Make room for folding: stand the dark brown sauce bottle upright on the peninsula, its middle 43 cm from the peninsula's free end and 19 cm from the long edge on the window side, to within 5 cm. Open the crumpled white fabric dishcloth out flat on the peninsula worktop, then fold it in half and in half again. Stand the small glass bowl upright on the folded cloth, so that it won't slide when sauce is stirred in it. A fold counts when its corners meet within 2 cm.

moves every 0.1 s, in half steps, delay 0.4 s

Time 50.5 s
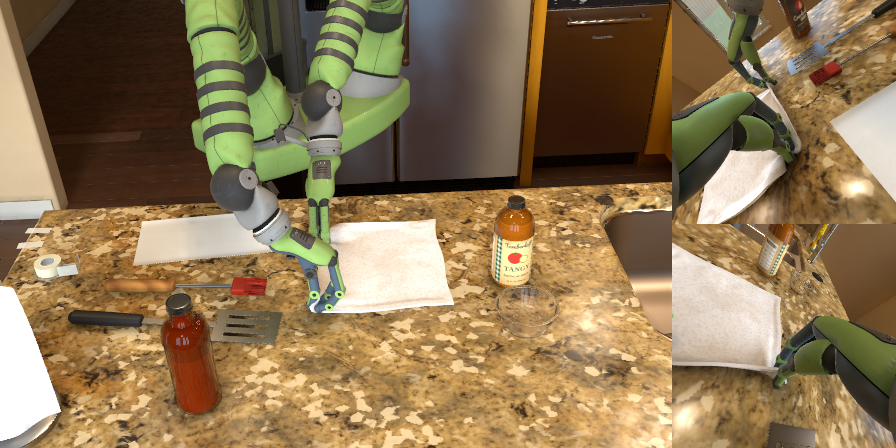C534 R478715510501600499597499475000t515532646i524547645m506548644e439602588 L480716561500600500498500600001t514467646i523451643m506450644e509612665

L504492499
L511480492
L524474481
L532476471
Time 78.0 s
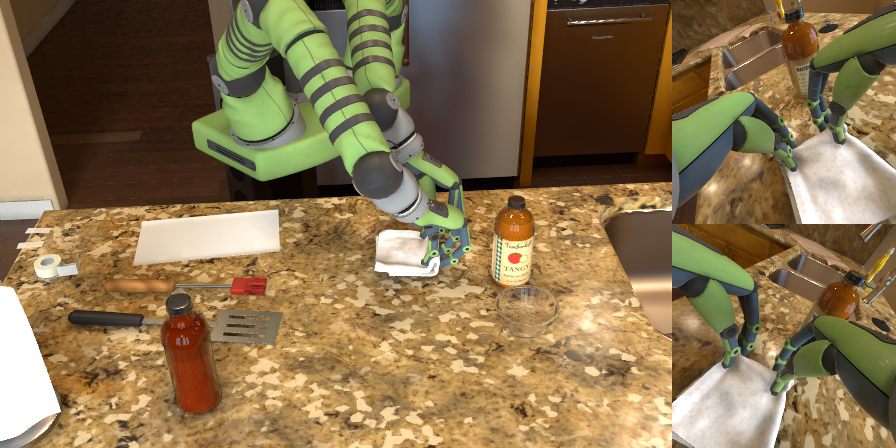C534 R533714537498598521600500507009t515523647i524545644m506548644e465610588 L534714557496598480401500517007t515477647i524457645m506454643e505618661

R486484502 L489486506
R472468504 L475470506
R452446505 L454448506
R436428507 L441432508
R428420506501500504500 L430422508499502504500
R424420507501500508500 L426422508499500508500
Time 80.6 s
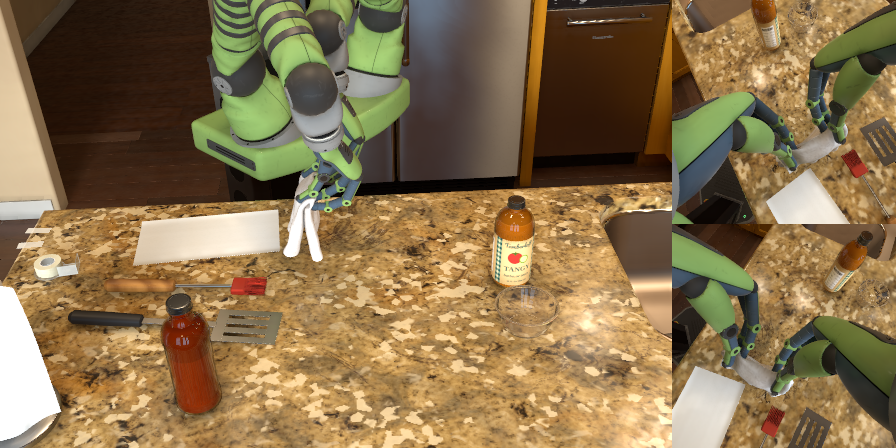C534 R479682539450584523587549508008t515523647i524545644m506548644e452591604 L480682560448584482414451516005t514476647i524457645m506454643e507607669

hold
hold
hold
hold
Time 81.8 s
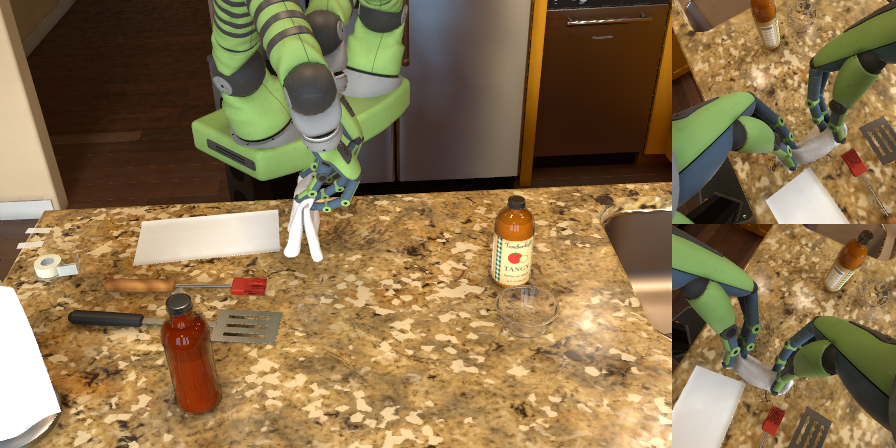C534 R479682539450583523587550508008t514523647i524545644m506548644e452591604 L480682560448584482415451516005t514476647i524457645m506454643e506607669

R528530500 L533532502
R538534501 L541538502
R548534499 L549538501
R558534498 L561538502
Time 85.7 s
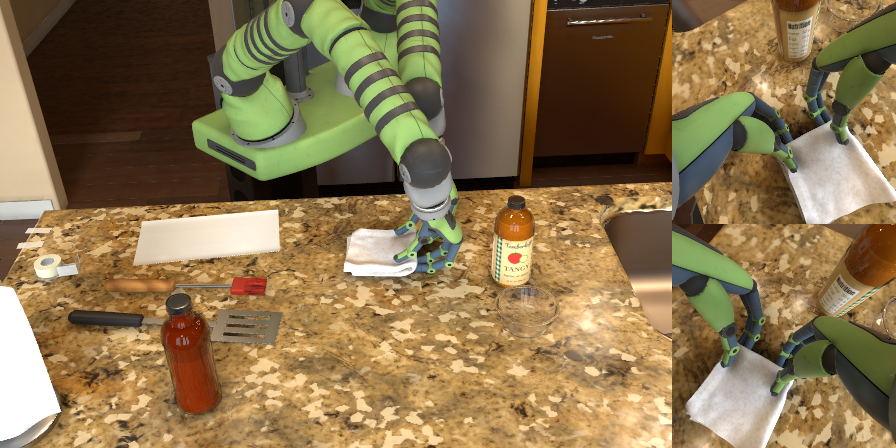C534 R521714537450583523586550508024t515522647i523561644m506560644e482616592 L522714558448584482415451516024t515479647i523440644m506439644e529616662

R510458499t500499500i500501500m500501500 L514456510
R514442498499500494500 L521434523499504494500
R512436498498500488500t500497500i500503500m500502500 L527420537500508488500
R506442499499500480500i500503500m500502500 L530414554503514477500
R498454502498500474500t500497500m500502500 L530416569506520469500
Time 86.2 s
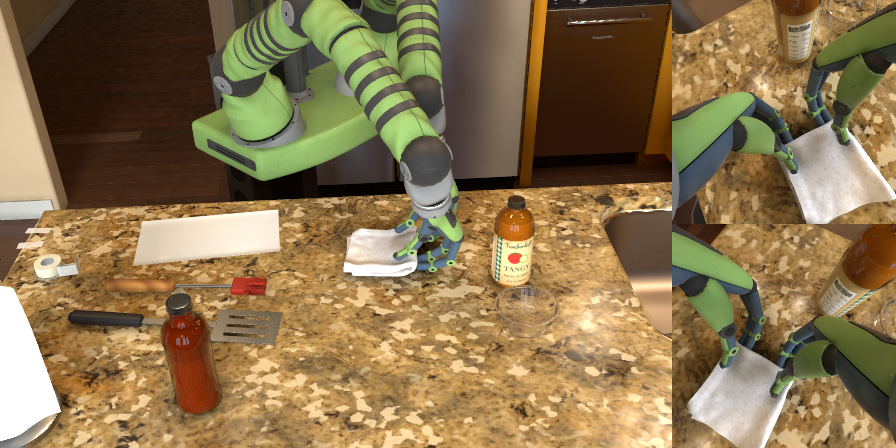C534 R522713537450583523586550508027t514520647i523562644m506562644e482616592 L523713558448584482415451516027t515480647i523438644m506438644e530616662

R493464505498500468500t501496500i500503500m500504500 L531420578507522463500
R489470506497500464500m500503500e442462504 L532422582507524461500
R489472506499500464500t500496500i500504500m500504500 L532424586507524461500
R487474506499500464500 L532426586507524461500
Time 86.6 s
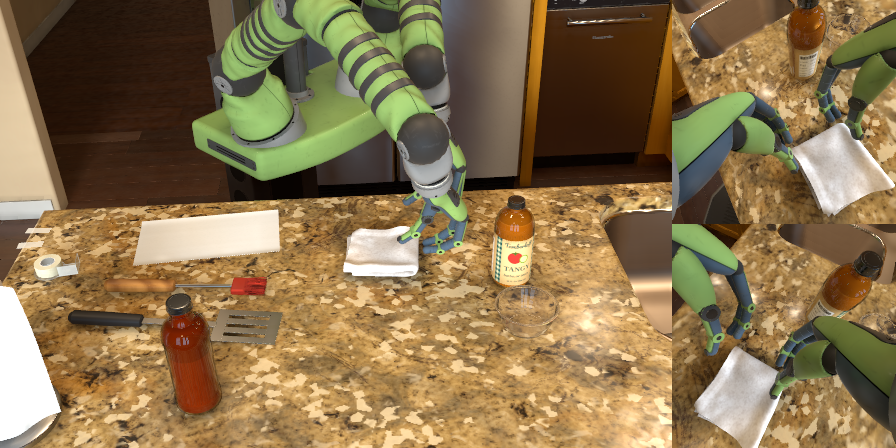C534 R524703536457587523590543508032t514517647i523565644m506564644e478612593 L528700565455588485412458520027t515480647i523438644m506438644e530607669

R489474506499500466500t500495500i500505500m500504500 L530428585507524461500
R489474508497500466500t500497500i500503500 L527430581507524463500
R491478507498500472500t500497499i500503500m500503500 L524440571506520469500
R493482505499500478500 L520454556505516475500
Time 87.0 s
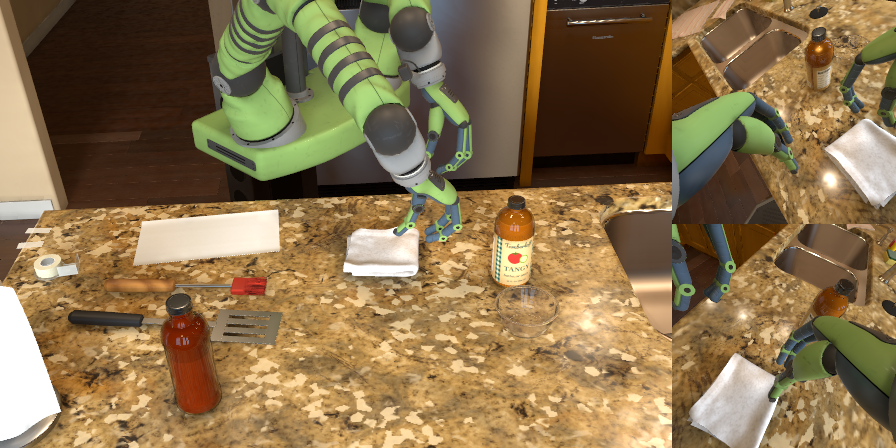C534 R523698536476595522597523508041t515513647i523568644m506569644e468605594 L535687579475597494408478532027t515480647i523438644m506438644e525594681

R497490505500500486500 L513472535
R498494502t500499500 L506486517501504492500
hold
L501498504
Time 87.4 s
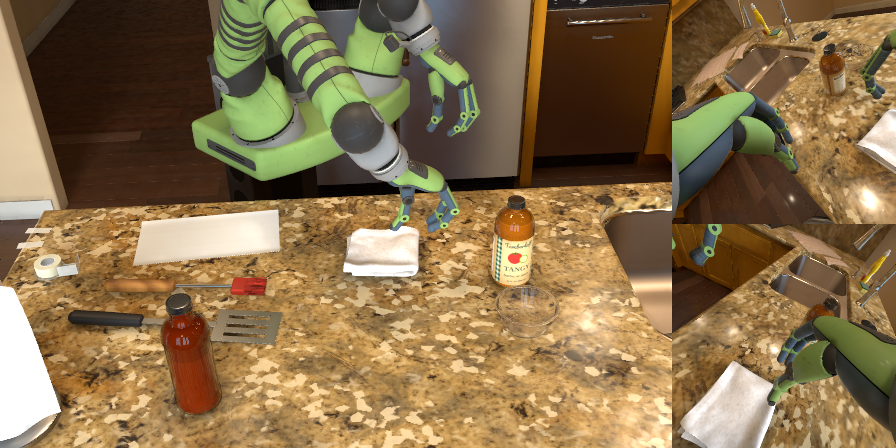C534 R522695537494598521600505507049t515509646i523572644m507572644e458600594 L540676593495600499410496544027t515480647i523438644m506438644e521584695

hold
R497498505t500501500 L498500500500502500500t500501500i500499500m500499500
R489498510499502496500 L495506491500510500500
R478500517499504490500t500503500i500498500m500498500 L489514477498522500500t500503500i500497500m500497500
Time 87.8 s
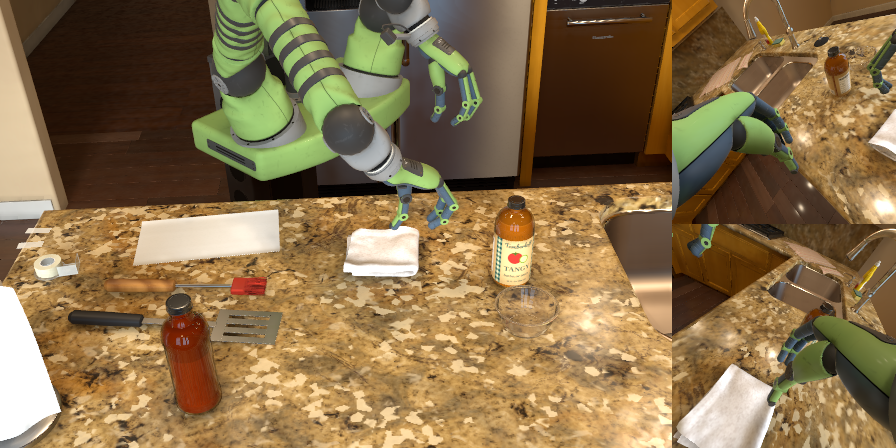C534 R522694537499598521600500507050t515508646i523573644m507573644e455600594 L542673595500600500411500546027t515480647i523438644m506438644e520582699

R463502525498508482500t500503500i500497499m500498499 L482526458498534498500t500503500i500496500m500497500
R452504533497510476500i500498500m500497500 L476534445496546499500i500497500
R444506536496512472500t500502501i500498500 L471540435495554497500t500504500i500496500m500496500
R441506539496512470500t500507501i500496500m500497500 L472538431494556499500t500503500i500498500m500497500
R441506539498512470500t500502500i500496500m500497500 L470540429494558499500t500506500i500495500m500495500
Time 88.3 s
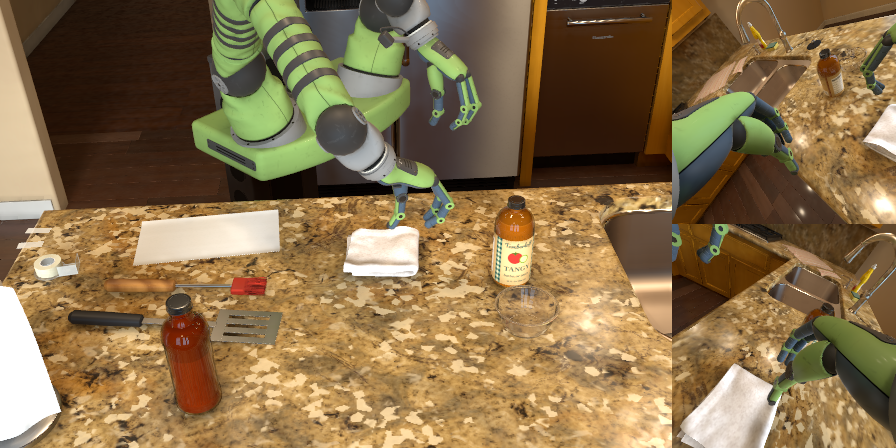C534 R520694538502598520600497506047t515511646i523572644m506572644e453598595 L541675593500600499415501553031t515482647i523436644m506436644e520583698

R441506539498512470500t500502500i500499500m500499500 L472540429494558499500t500503500i500498500m500498500
R443508540498512470500i500499500m500498500 L472542429494558499500t500506499i500494500m500494500
R441508541498512470500t500501500i500499500m500499500 L472542429494558499500t500503500i500497500m500497500
R441508541498512470500t500506500i500496499m500498499 L470542429494558499500t500506499i500494500m500494500
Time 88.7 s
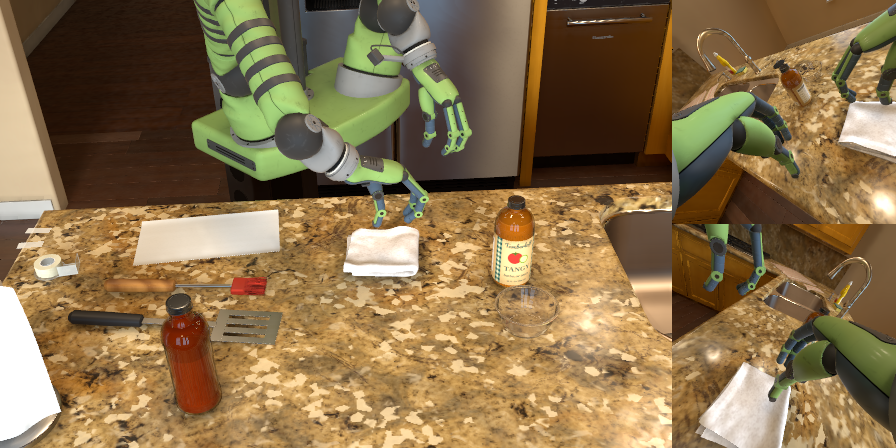C534 R512695544520597517598480499038t515516647i523568644m506569644e440593598 L536682581501600497436503577040t515486647i523432644m506432644e522586692

R441508541496510470500t500503500i500496500m500495500 L470542431494558499500t500502500i500498500m500498500
R445510538496510472500t500503499i500496500 L472542433494556499500t500506499i500494500m500494500
R451514537496510474500t500502500i500497501m500496501 L475542437494552499500t500503500i500498500m500498500
R464522529499510478500t500504500i500499500m499500500 L480544446494542501500t501505499i500495500m500495500
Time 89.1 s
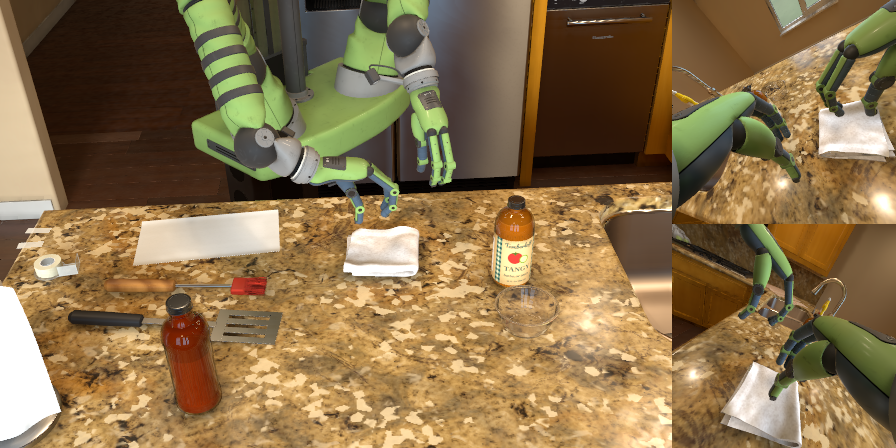C534 R502697550538591514592463493035t515516647i523566644m506567644e428591602 L531690568501600495466505594051t515492646i523426644m506426644e530593683

R477532523500506484500t500509501i499495499m500498499 L487546461494532501500
R496542515t500500499i500499500m500499500 L493548479496518503500
R507548509499500496500t500497499 L497550492t500501500
R513544506 L498544500
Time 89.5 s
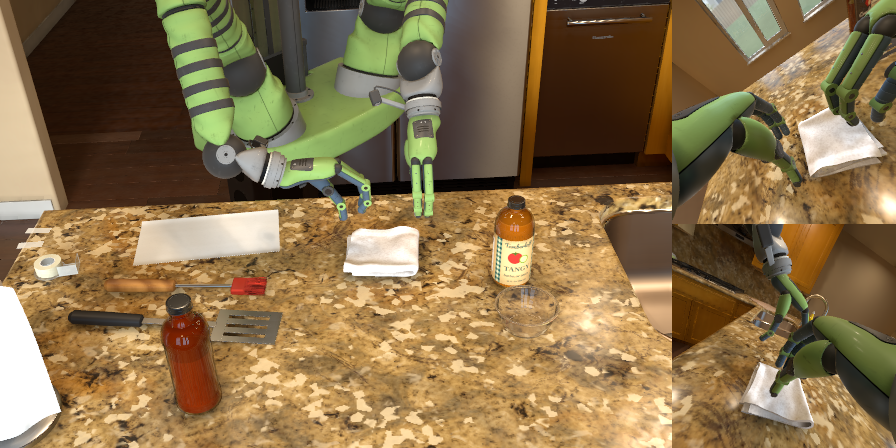C534 R494699556554584509584448488026t515521647i523562644m506562644e422590603 L526697556501600492499508600061t514497646i523421644m507421644e542605674

R511536505t500498500 L500534502
R506520503 L501520504
hold
hold
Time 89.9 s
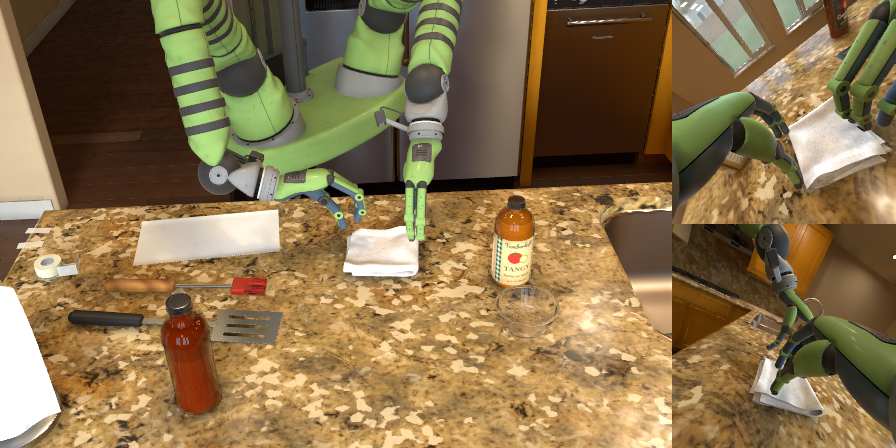C534 R493706558558581508581443486022t515524647i523560644m506561644e421594599 L525706551499600490510510599066t515500645i523419644m507418644e548614668

hold
L498498502500502500500
hold
hold
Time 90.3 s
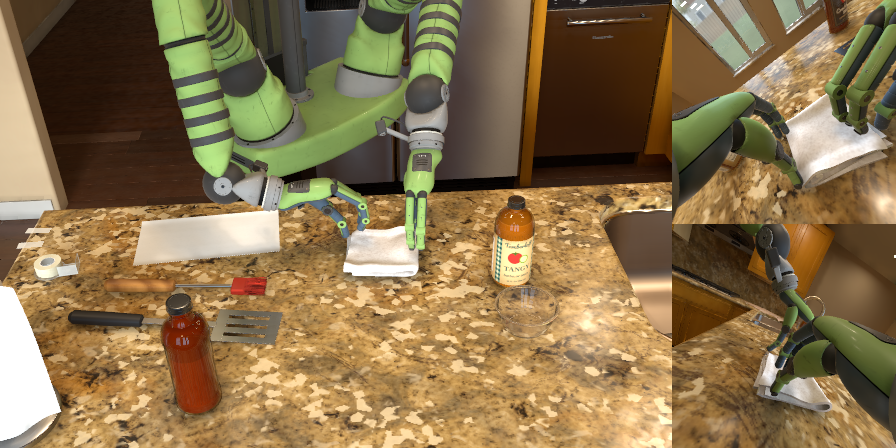C534 R494710558559581507581443486024t515522647i523560644m506561644e422597595 L525710551499600490510510599066t515500645i523419644m507418644e547616667

hold
R502500502 L501502504
R504506501 L500508502
R506510503 L500518502
R506514503 L500522502
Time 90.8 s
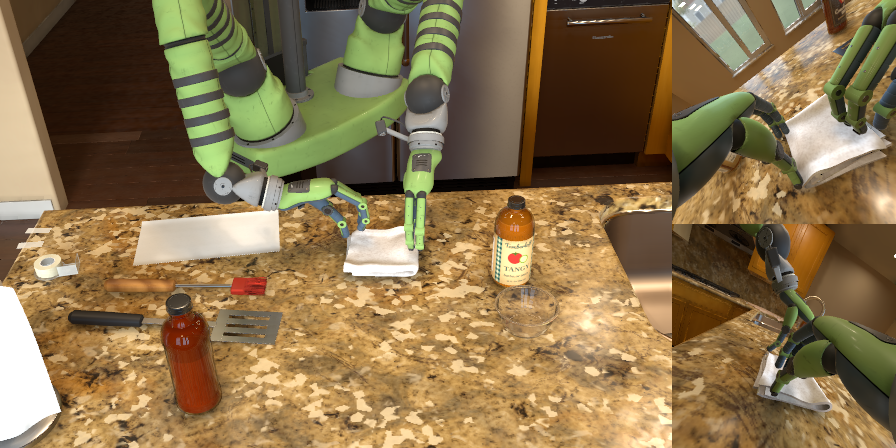C534 R494710558559581508581443486024t515522647i523560644m506561644e423597595 L525710551499600490510510599066t515500645i523419644m507418644e548616667

R506512503 L500520502
R506510503 L500516502
R505506505 L500510502
R505502509 L501506504
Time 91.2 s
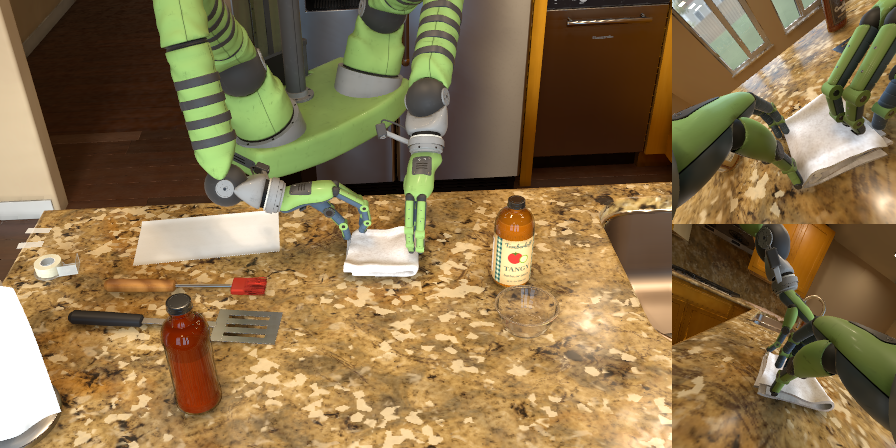C534 R495711558559581508581443486024t515522647i523560644m506561644e423598594 L525712551499600490510510599066t515500645i523419644m507418644e548617666

R506500513t500499500
R506498515
R506500515
R506498513
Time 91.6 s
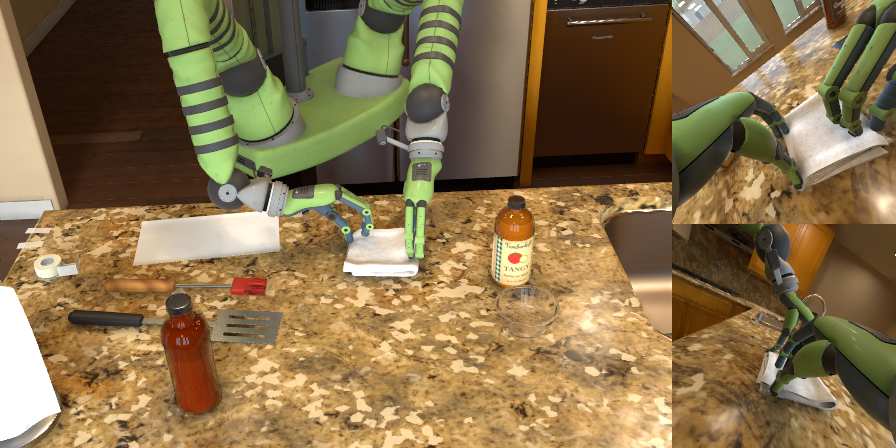C534 R496713558559581508581443486024t515522647i523560644m506561644e424599592 L525715551499600490510510599066t515499645i523419644m507418644e547618665

R503498510 Lt499501499
Li501500500
hold
Rt500498500 Lt500502499
